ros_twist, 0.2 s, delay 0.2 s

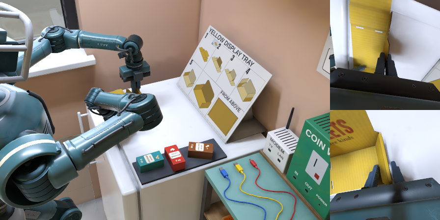R 454 38 21, 56 -9 -82, -15 -99 0, 32. L 547 148 80, 0 -1 -100, 99 -16 0, 4. Base. Camera -17 -833 893, 46 63 -63, 81 -58 1

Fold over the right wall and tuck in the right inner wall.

right_twist: {linear: {x: 0.000, y: 0.000, z: 0.000}, angular: {x: 0.00, y: 0.00, z: 0.00}}
right_gripper: {position: 0.008}
left_twist: {linear: {x: -0.014, y: -0.091, z: 0.011}, angular: {x: -0.14, y: 0.12, z: 0.04}}
left_gripper: {position: 0.014}
cmd_vel: {linear: {x: 0.000, y: 0.000}, angular: {z: 0.00}}
